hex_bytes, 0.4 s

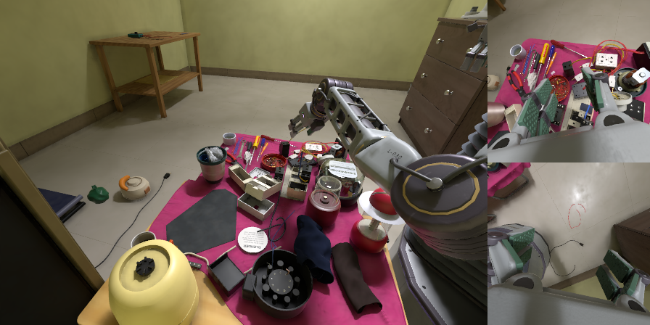R 847 186 852, 0 100 0, 88 0 48, 112. L 213 373 739, -14 77 62, 97 -1 22, 56. Camera 567, 0 58 81, 100 0 0

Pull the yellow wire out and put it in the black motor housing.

80080580380080080000286A89F8F07F085A82A808
